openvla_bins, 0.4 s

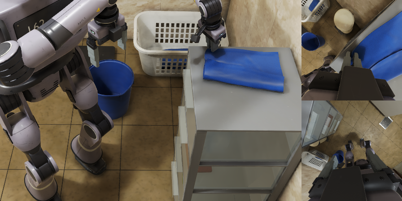R -122 -139 1171, -3 64 77, -70 54 -47, 94. L 229 -202 1492, 16 50 85, 59 64 -49, 12. Camera 1258, 3 -64 -77

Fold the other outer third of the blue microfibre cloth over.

128 128 128 128 128 128 255 131 161 38 128 155 159 15
